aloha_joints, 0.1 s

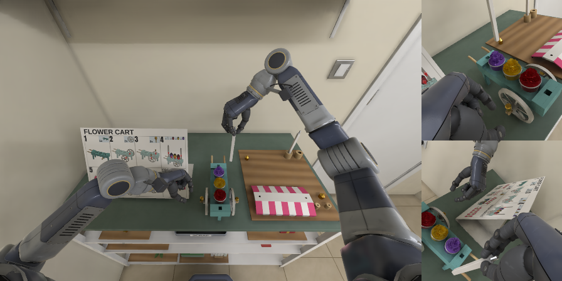R joints 21 87 -51 58 101 -105 -59, 533 -84 286, 1 0 -100, -21 98 0, 3, tips 15 35 124, 23 50 124, 7 54 125, -10 43 56, -22 42 51. L joints 66 55 -82 126 65 -72 35, 374 82 137, -18 -36 -91, -90 43 0, 14, tips 15 -26 124, 15 -68 126, 7 -44 74, -10 -40 66, -22 -40 59. Torso joints 540. Base. Head 0 41. Camera 118 0 609, 75 0 -66, 0 -100 0
[1.149, 0.952, -1.440, 2.208, 1.129, -1.263, 0.603, 0.15, 0.015, -0.026, 0.124, 0.015, -0.068, 0.126, 0.007, -0.044, 0.074, -0.010, -0.040, 0.066, -0.022, -0.040, 0.059, 0.367, 1.524, -0.889, 1.020, 1.755, -1.825, -1.026, 0.03, 0.015, 0.035, 0.124, 0.023, 0.050, 0.124, 0.007, 0.054, 0.125, -0.010, 0.043, 0.056, -0.022, 0.042, 0.051, 0.540, 0.000, 0.000, 0.000, 0.000, 0.721]

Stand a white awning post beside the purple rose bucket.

[1.146, 0.957, -1.433, 2.209, 1.134, -1.266, 0.607, 0.15, 0.015, -0.026, 0.124, 0.015, -0.068, 0.126, 0.006, -0.044, 0.074, -0.010, -0.040, 0.066, -0.022, -0.040, 0.059, 0.307, 1.540, -0.908, 0.975, 1.781, -1.832, -1.082, 0.00, 0.015, 0.043, 0.122, 0.023, 0.050, 0.124, 0.006, 0.048, 0.122, -0.010, 0.043, 0.056, -0.022, 0.042, 0.051, 0.538, 0.000, 0.000, 0.000, 0.000, 0.722]
